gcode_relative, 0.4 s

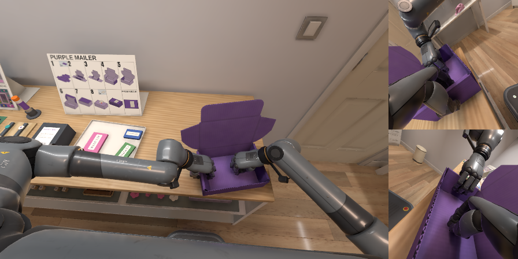R 405 -160 838, 1 6 -100, 7 100 6, 0, tips 15 46 122, 24 51 125, 6 51 124, -13 52 121. L 365 -6 863, 0 0 -100, -22 98 0, 24, tips 17 -32 122, 26 -73 126, 6 -72 127, -15 -74 122. Base. Camera 121 6 1504, 59 5 -81, 8 -100 0

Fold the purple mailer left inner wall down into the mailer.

T2 G91 G1 X0.0 Y0.0 Z0.0 A0.0 B0.0 C0.0 S5.8
T2 M100 (index) 0.4 3.9 0.2
T2 M100 (middle) 0.0 4.2 -1.2
T2 M100 (ring) 1.1 12.2 -2.3
